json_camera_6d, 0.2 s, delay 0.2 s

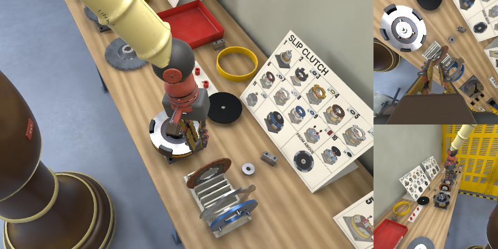R 29 40 820, 20 57 80, 94 11 -31, 16. Base. Camera 962, 0 -54 -84
{"arm": {"position": [0.029, 0.040, 0.820], "rotation": [0.266, -0.812, 0.519, 0.943, 0.108, -0.313], "gripper": 0.016}, "base": [0.000, 0.000, 0.000]}

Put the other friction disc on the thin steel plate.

{"arm": {"position": [0.054, 0.049, 0.823], "rotation": [0.484, -0.730, 0.483, 0.867, 0.324, -0.378], "gripper": 0.016}, "base": [0.000, 0.000, 0.000]}
